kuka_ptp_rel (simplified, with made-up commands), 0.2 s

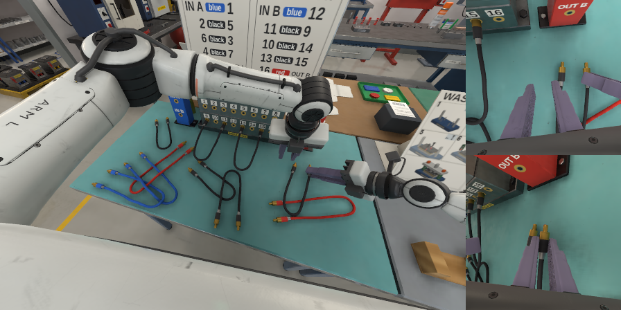R joints 59 74 -89 111 99 -18 37, 483 -213 881, 48 61 -63, -12 -66 -74, 15. L joints 97 -2 -101 83 82 -72 83, 485 -108 953, 28 -11 -95, -8 -99 9, 27. Torso joints 395. Base. Head 10 52. Camera 144 13 1357, 61 11 -79, 17 -98 0

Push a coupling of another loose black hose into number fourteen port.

R: PTP_REL {A1 -2.60, A2 0.19, A3 1.67, A4 -1.03, A5 7.73, A6 1.16, A7 -8.55}
R: GRIP(0.4)
L: PTP_REL {A1 -1.12, A2 -2.04, A3 0.35, A4 -2.65, A5 0.00, A6 0.54, A7 -1.03}
L: GRIP(24.1)
